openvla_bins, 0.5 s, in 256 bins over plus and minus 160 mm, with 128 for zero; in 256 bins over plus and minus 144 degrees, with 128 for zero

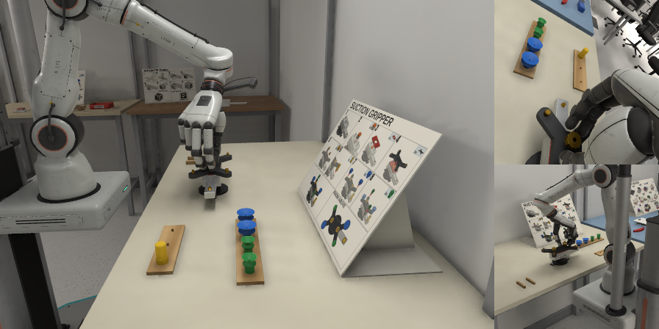R -101 -11 984, 2 95 32, -30 31 -90, 32, tips 21 40 177, 34 93 178, 9 94 178, -14 57 93, -31 56 83. Base. Camera 1253, -2 -95 -31

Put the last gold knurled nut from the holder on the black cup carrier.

127 128 128 127 85 114 48 128 133 128 128 124 128 128 123 128 128 128 128 128 128 129 128 128 128
